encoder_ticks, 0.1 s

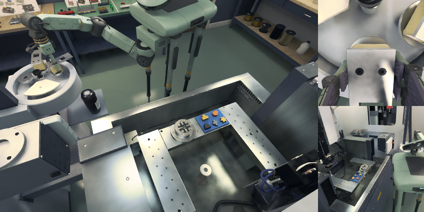R joints 56 119 -76 66 -68 109 10, 764 -170 175, 6 1 -100, 13 -99 0, 52. Torso joints 619. Base. Camera 790 791 814, -40 -44 -80, -77 64 3
2690,3399,1184,2798,1272,3291,2161,52,619,0,0,2048

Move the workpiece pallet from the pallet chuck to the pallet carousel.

2690,3398,1184,2798,1273,3291,2161,74,620,0,0,2048
